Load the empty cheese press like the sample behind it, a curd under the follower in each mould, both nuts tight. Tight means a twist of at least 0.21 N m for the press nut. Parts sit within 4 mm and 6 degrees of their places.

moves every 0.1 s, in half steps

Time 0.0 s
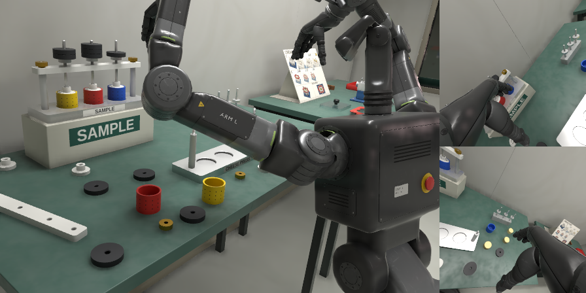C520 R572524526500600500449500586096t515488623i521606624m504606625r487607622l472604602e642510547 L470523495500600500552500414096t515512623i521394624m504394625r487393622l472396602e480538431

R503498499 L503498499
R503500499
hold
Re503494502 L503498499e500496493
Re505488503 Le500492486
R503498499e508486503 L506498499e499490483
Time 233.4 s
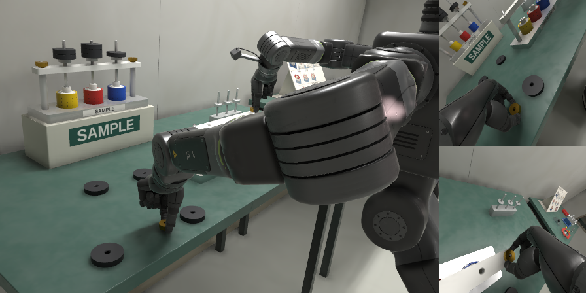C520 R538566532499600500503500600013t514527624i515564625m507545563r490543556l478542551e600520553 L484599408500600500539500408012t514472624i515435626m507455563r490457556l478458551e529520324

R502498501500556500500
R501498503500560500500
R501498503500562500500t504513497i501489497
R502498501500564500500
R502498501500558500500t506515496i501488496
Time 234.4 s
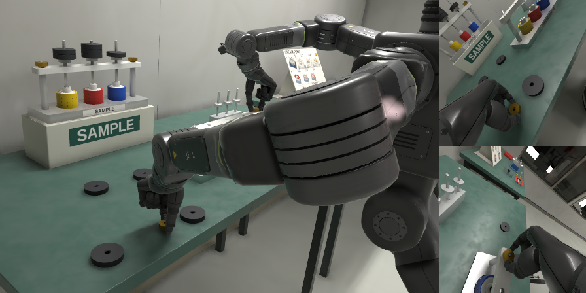C520 R538566531499600501582500558012t514528624i515564625m507545563r490543556l478542551e588504543 L484599408500600500539500408012t514472624i515435626m507455563r490457556l478458551e529520323

R501500506
R501498506500502500500
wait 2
R501500503t505510498i501492498
Rt501503499i500498499
Rt500499500i500501500
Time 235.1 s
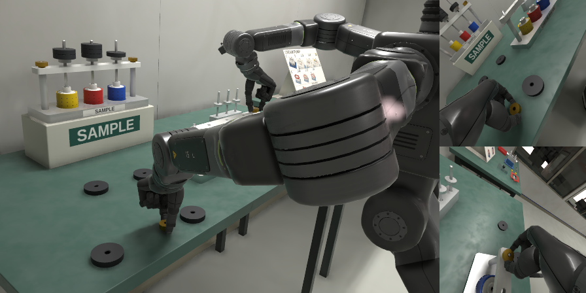C520 R538566530500600501584500554012t514527625i515564625m507545563r490543556l478542551e587504542 L484599408500600500539500408012t515472624i515435626m507455563r490457556l478458551e529520324

Rt500498500i500501500
Rt501498500i500502500
Rt501498500i500502500
R503498499t501496500i500505500m500499502r500499502l500499501
Rt501498500i500504500m500499506r500498504l501498503
Rt501500500m500498507r501497505l501498506
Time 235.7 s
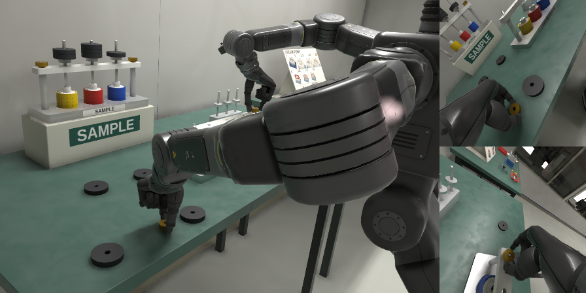C520 R538566531500600501584500554019t515523625i515569626m507544564r490542557l478541551e588504543 L484599408500600500539500408012t515472624i515435626m507455563r490457556l478458551e529520324

Rt500501500m500499507r500499506l500499504
Rm500500505r500500504l500500502
Rm500500502r500500504l500500502
Rm500501502r500500502
Rr500500502
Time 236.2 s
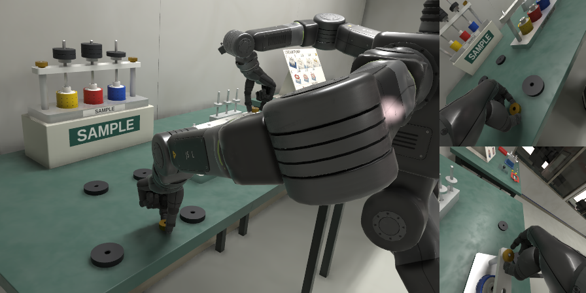C520 R538566531500600501584500554019t515523625i515571625m507543573r490540565l478540558e588504543 L484599408500600500539500408012t515472624i515435626m507455563r490457556l478458551e529520324

Rl500500501
Rm500500501r500500501
Rl501500501
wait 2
R502498501500494500500l500499501
R502498501500472500500
R500500500500450500500
R500500500500438500500
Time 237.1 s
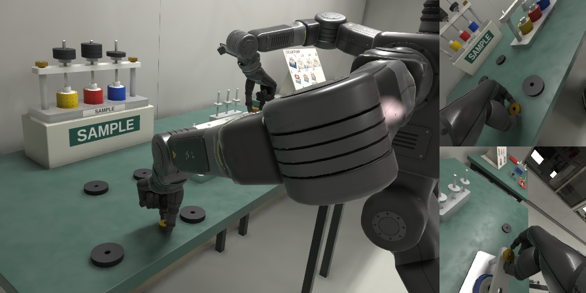C520 R538566531500600501576500565019t515523625i515571625m507543574r490541566l479539560e589503543 L484599408500600500539500408012t515472624i515435626m507455563r490457556l478458551e529520324

R500498500500436500500
R500496500500436500500
R500498500500436500500
R500500500500438500500
R502498501500438500500
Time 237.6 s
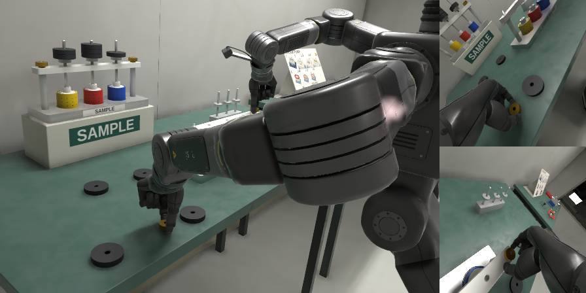C520 R538566530500600501527499596019t515523625i515571626m507543574r490541566l479539560e595500548 L484599408500600500539500408012t515472624i515435626m507455563r490457556l478458551e529520324

R502498501499438502500 Lt500488497
R502498501499436502500
R502500501500436500500
R502498501500438500500i500499500
R500498500500438500500
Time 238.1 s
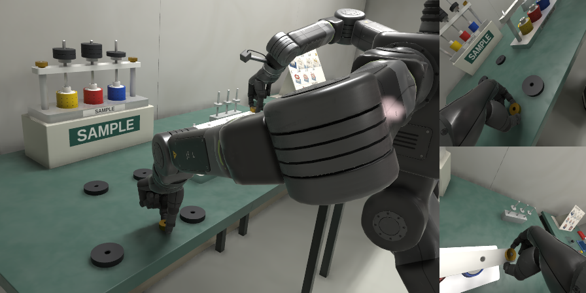C520 R538566531500600500465500594019t515523625i515571626m507543574r490541566l479539560e607499554 L484599408500600500539500408012t514472624i515435626m507455563r490457556l478458551e529520324

R502498501499436502500
R502500501499436502500
R503500502499438502500
R502498501500440500500
R502498501500438500500
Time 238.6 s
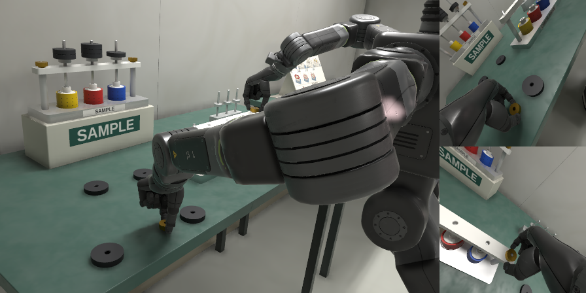C520 R537566531500600500420500560019t515523625i515570626m507543574r490541566l479539560e622502560 L484599408500600500539500408012t514472624i515435626m507455563r490457556l478458551e529520324

R501498503500438500500
R502500504499438502500
R502500504499438502500
R502500504500440500500
R501498503500446500500
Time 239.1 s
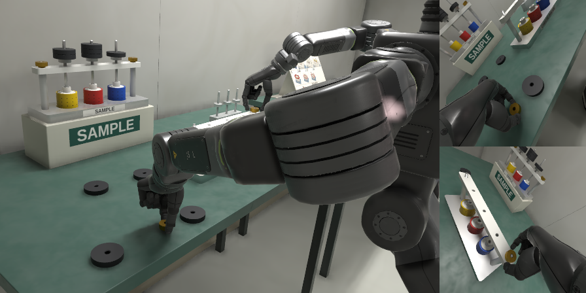C520 R537566531499600500401499513019t515523625i515570626m507543574r490541566l479539560e633505562 L484599408500600500539500408012t514472624i515435626m507455563r490457556l478458551e529520323

R501500503499448502500
R501500503499448502500
R501500503500450500500
R502498501500448500500
R502500501500448500500
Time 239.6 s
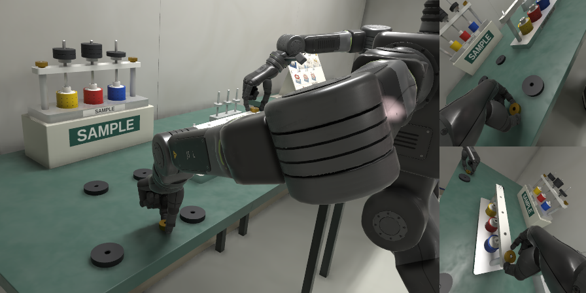C520 R537566531499600500407499462019t515523625i515570626m507543574r490541566l479539560e633509562 L484599408500600500539500408012t514472624i515435626m507455563r490457556l478458551e529520323

R502500501500460500500
R502500501500480500500
R502498501
hold
hold
hold
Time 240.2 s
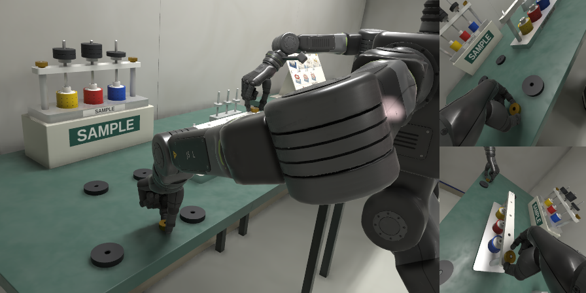C520 R537566531499600500416499446019t515523625i515570626m507543574r490541566l479539560e632511563 L484599408500600500539500408012t514472624i515435626m507455563r490457556l478458551e529520323

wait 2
R503498499t500506500i500495500
hold
Rt500501500i500494500
Ri500494500
Ri500494500
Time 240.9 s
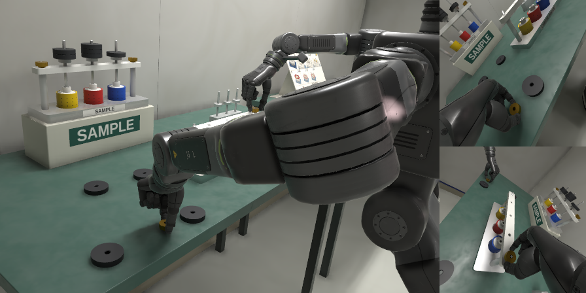C520 R537566531499600500416499446015t515524625i515564626m507543574r490541566l479539560e632511563 L484599408500600500539500408012t514472624i515435626m507455563r490457556l478458551e529520324

R501500503t500506499i500496499
Rt501511498i501493497m500500498r500500498l500501498
Rt501513497i501491496m500500497r500500497l501500497
Rm500500497l501501497
Rt501512497i502490497m500500497r500500497l501501497
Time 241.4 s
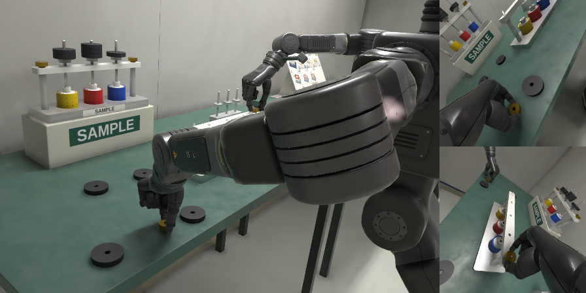C520 R537566531499600500416499446012t515526624i515563625m507543571r490540563l479540557e632511563 L484599408500600500539500408012t514472624i515435626m507455563r490457556l478458551e529520323

Rm500500497r500500497
Rt501512497m500500497l500500498
Ri501489497m500500497r500500497l500500498
Rt501513497m500500497l500500498
Rm500500497r500501497l500501498
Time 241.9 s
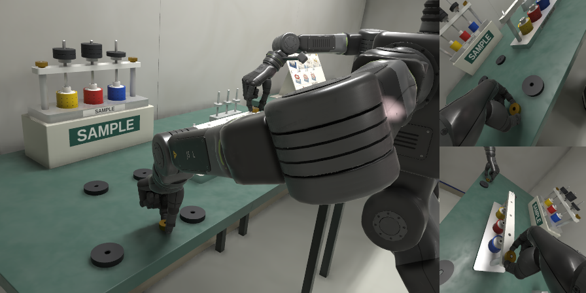C520 R537566531499600500416499446012t515527624i515563625m507544567r490540559l479540553e632511563 L484599408500600500539500408012t514472624i515435626m507455563r490457556l478458551e529520324

Ri502488497m500500497l500501498
Rr500501498
Rt501514497m500501498r500501498l500501499
hold
Ri501487496r499501499
Rr499501499
Rt501515496
Ri502487496r500501500 Lt502488497i502514496
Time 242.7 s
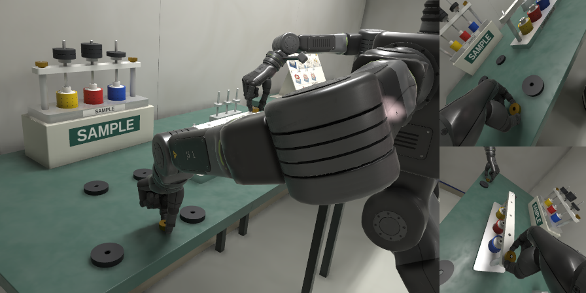C520 R537566531499600500416499446012t515527625i515563625m507544563r490543556l478542551e632511563 L484599408500600500539500408012t514472624i515435626m507455563r490457556l478458551e529520323

hold
hold
hold
R502498501500510500500
R502500501500528500500
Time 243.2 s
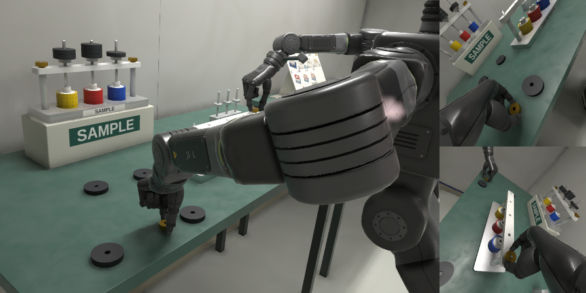C520 R537566531500600500413500450012t515527625i515563625m507545563r490543556l478542551e632511563 L484599408500600500539500408012t515472624i515435626m507455563r490457556l478458551e529520324

R502500501500542500500
R501498503500548500500
R501498503500548500500
R501498503500552500500
R500500504500558500500
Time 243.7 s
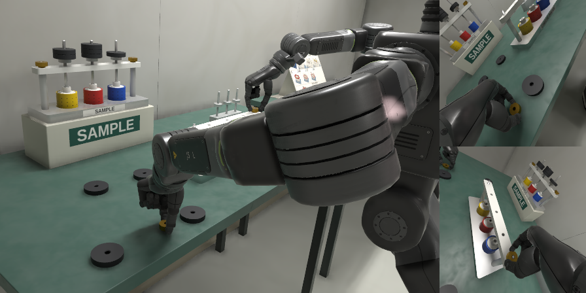C520 R537566530500600500401500486009t515529624i516563625m507545563r490543556l478542551e634507562 L484599408500600500539500408012t515472624i515435626m507455563r490457556l478458551e529520323

R500500504502564501500
R500500504502566501500t502511497
R500498504500566500500
R498498506500566500500t499507498
R500500507501566498500
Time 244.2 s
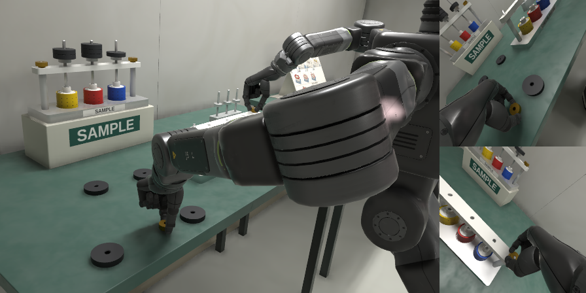C520 R536566529498600499409499542002t518535623i516559625m507544563r490543556l478542551e626506561 L484599408500600500539500408012t515472624i515435626m507455563r490457556l478458551e529520323

R501500503501566498500t498504499
R501500503501566498500
R501500503501568498500i501492497
R502498504499570497500t500506499i501492498
R502498501499570497500
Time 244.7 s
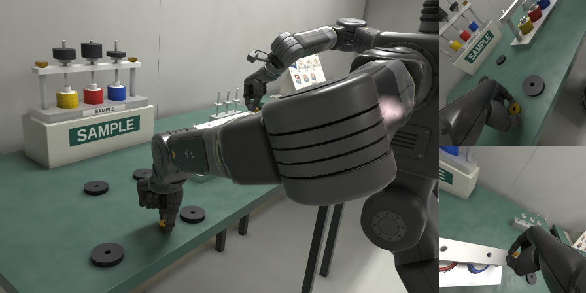C520 R534566529498600500454499589000t517540622i517552623m507544563r490543556l478542551e610505556 L484599408500600500539500408012t515472624i515435626m507455563r490457556l478458551e529520324

R502500501499576497500t500505499
R502502501499580497500t500505498i501494498
R502502504500582496500
R502502504499574497500i500495498
R504498500500482500500t500506498
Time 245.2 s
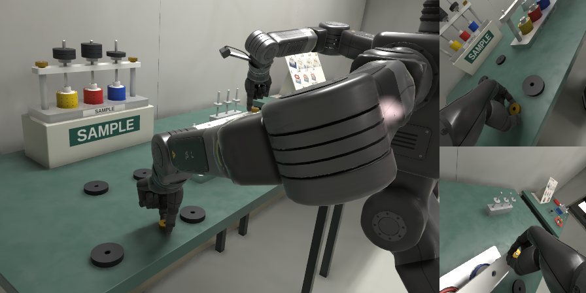C520 R533566529499600501515500599000t516539622i518550623m507544563r490543556l478542551e594509549 L484599408500600500539500408012t515472624i515435626m507455563r490457556l478458551e529520324

hold
hold
hold
hold
R502498501500500500500i501496499
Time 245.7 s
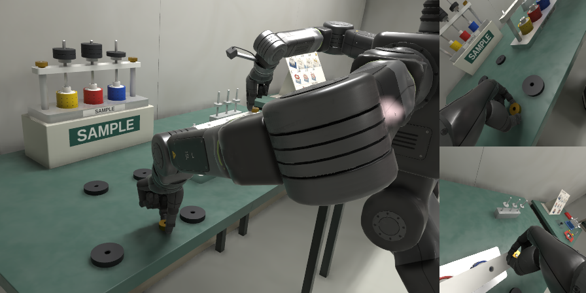C520 R533565529498600501495499600000t516540622i517551623m507544563r490543556l478542551e598508551 L484599408500600500539500408012t515472624i515435626m507455563r490457556l478458551e529520324

R502498501t500499500i500502500m500500502r500499502l500499501
Rt499490502i498512502m499499504r500499504l501498505
Rt499484502i498518502m499499509r500498508
Ri497519503m500499506r500499505l500499503
Ri498517502m500500503l500500502
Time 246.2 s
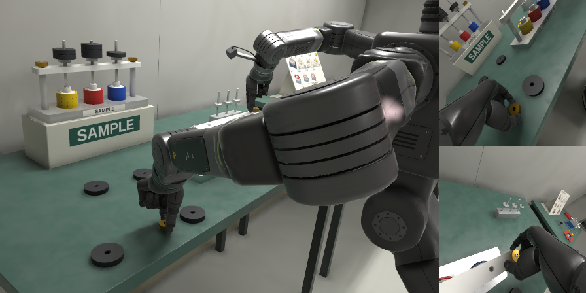C520 R533565529498600501495499600016t515525624i515569625m506543571r490541563l478540556e598508551 L484599408500600500539500408012t515472624i515435626m507455563r490457556l478458551e529520324

Ri499505500m500500502r500500502l500500502
Ri500499500m500500502
Rm500500502r500500502l500500502 Lt500488497
Rm500500502
Rr500499501
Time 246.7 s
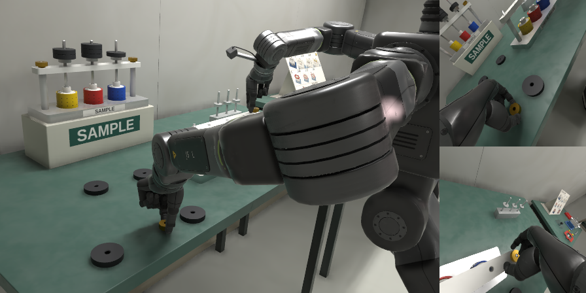C520 R533565529498600501495499600018t515524624i515571626m506543573r490541565l478540559e598508551 L484599408500600500539500408012t514472624i515435626m507455563r490457556l478458551e529520324

Rl501499501
Rm500501501
hold
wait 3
R503500502500494500500
R504500505500472500500
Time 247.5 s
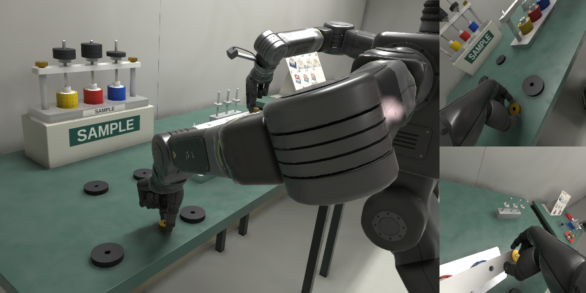C520 R533565529498600501491499600019t515524624i515571626m507544574r490540566l479539560e598508551 L484599408500600500539500408012t514472624i515435626m507455563r490457556l478458551e529520324

R506498506500450500500
R507498507499438502500
R507498507499436502500
R507498507500436500500
R504498505500436500500
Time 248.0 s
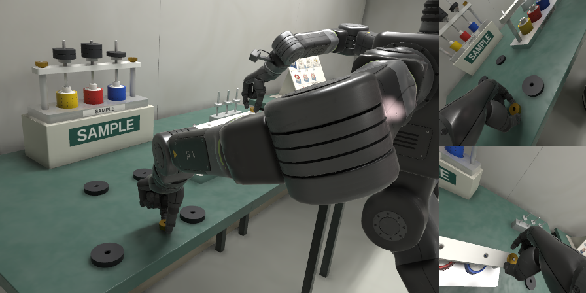C520 R535565531498600500440499580019t515524624i515571626m507544574r490540566l479539560e612509558 L484599408500600500539500408012t514472624i515435626m507455563r490457556l478458551e529520324

R502498504500436500500
R502498504499438502500
R504500505499442502500
R503500507500464500500
hold
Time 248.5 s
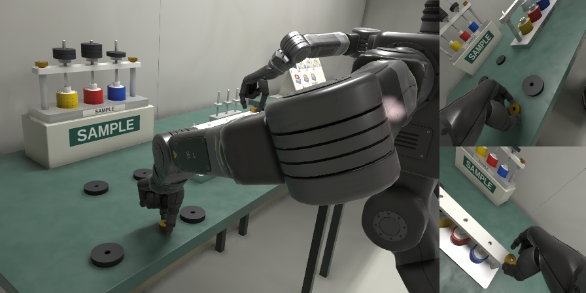C520 R535565531499600499411499545021t517521625i515571626m507544574r490540566l479539560e625511562 L484599408500600500539500408012t514472624i515435626m507455563r490457556l478458551e529520323

Rt497503500
R501500503
Rt496504500
R502500504t497505500
Rt497505499
Rt498505499
Rt498505499
Rt498505499
Rt499504499i500496500
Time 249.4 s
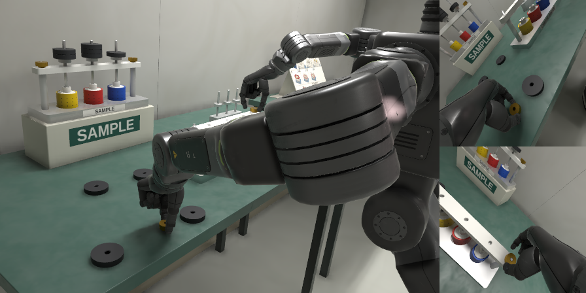C520 R535565531499600499411499545020t515522625i515571626m507544574r490540566l479539560e626511562 L484599408500600500539500408012t514472624i515435626m507455563r490457556l478458551e529520324

Rt500503500i500494500
Ri500494500
Rt500502500i501493500
R501500503i501493500
Ri501493500
